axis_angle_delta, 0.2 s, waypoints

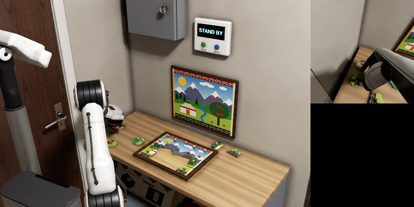R 651 424 54, 15 35 -92, 96 -27 5, 10, tips 22 44 177, 22 89 179, 9 62 105, -14 57 94, -30 56 84. Base. Camera -583 -567 952, 78 44 -45, 47 -88 -5

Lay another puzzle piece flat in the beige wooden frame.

position: -0.2 0.1 -1.6; rotation: -0.76 0.64 0.07 0.1; gripper: 0.5; thumb: 0.0 0.4 0.0; index: 0.0 -0.6 0.0; middle: 0.0 0.0 0.0; ring: 0.0 0.0 0.0; little: 0.0 -0.1 -0.1
